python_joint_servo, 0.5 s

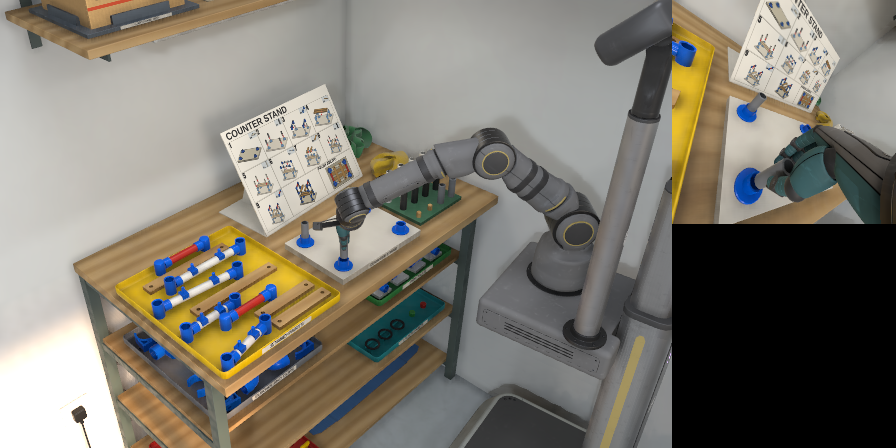R joints -37 43 3 76 -45 69 110, 524 226 93, 2 -3 -100, 62 -78 3, 13, tips 13 27 104, 17 53 105, 3 52 105. Torso joints 505. Base. Camera -291 1342 1097, 50 -66 -57, -80 -60 0
arm.servo_j([-0.638, 0.742, 0.050, 1.327, -0.778, 1.199, 1.913])
arm.gripper.move(0.013)
arm.move_thumb(0.013, 0.027, 0.104)
arm.move_index(0.017, 0.053, 0.105)
arm.move_middle(0.003, 0.052, 0.105)
torso.move(0.505)
base.move(0.000, 0.000, 0.000)

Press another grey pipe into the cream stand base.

arm.servo_j([-0.656, 0.775, 0.034, 1.327, -0.802, 1.186, 1.953])
arm.gripper.move(0.000)
arm.move_thumb(0.013, 0.032, 0.103)
arm.move_index(0.017, 0.050, 0.104)
arm.move_middle(0.004, 0.051, 0.105)
